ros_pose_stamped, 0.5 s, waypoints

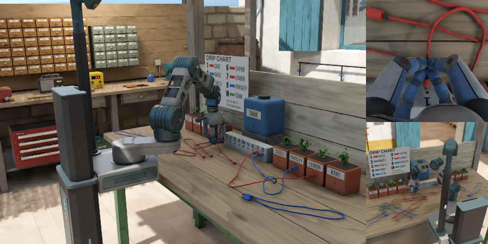R 590 153 890, 6 0 -100, 69 72 4, 4, tips 0 -11 159, 12 0 158, 0 12 159, -14 0 157. Base. Camera -435 -1427 1466, 45 86 -24, 88 -48 -3
pose: {position: {x: 0.5901, y: 0.1530, z: 0.8897}, orientation: {x: 0.374, y: 0.927, z: 0.012, w: 0.028}}
gripper: {position: 0.0041}
thumb: {thumb_x: 0.0000, thumb_y: -0.0113, thumb_z: 0.1587}
index: {index_x: 0.0116, index_y: 0.0000, index_z: 0.1584}
middle: {middle_x: 0.0000, middle_y: 0.0118, middle_z: 0.1586}
ring: {ring_x: -0.0143, ring_y: 0.0000, ring_z: 0.1575}
base: {forward: 0.0000, left: 0.0000, turn_left: 0.000}

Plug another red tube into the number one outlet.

pose: {position: {x: 0.6043, y: 0.1539, z: 0.8926}, orientation: {x: 0.342, y: 0.940, z: 0.000, w: -0.003}}
gripper: {position: 0.0000}
thumb: {thumb_x: 0.0000, thumb_y: -0.0053, thumb_z: 0.1557}
index: {index_x: 0.0031, index_y: 0.0000, index_z: 0.1539}
middle: {middle_x: 0.0000, middle_y: 0.0038, middle_z: 0.1546}
ring: {ring_x: -0.0077, ring_y: 0.0000, ring_z: 0.1545}
base: {forward: 0.0002, left: 0.0000, turn_left: 0.000}
